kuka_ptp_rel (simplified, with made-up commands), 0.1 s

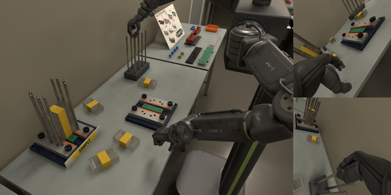R joints 108 31 -115 84 95 -42 21, 625 -85 288, 0 0 -100, 83 56 0, 1, tips 14 33 104, 20 46 105, 5 45 105, -9 35 47, -18 35 43. L joints 85 119 -134 128 49 -15 11, 248 399 73, 0 0 -100, -96 27 0, 43, tips 13 -11 104, 20 -67 105, 5 -67 105, -8 -34 55, -18 -33 50. Torso joints 849. Base. Camera 103 882 691, 33 -72 -61, -91 -42 1

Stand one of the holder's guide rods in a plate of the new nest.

R: PTP_REL {A1 0.14, A2 0.03, A3 0.15, A4 -0.02, A5 0.16, A6 -0.24, A7 -0.11}
R: GRIP(0.0)
L: GRIP(42.4)
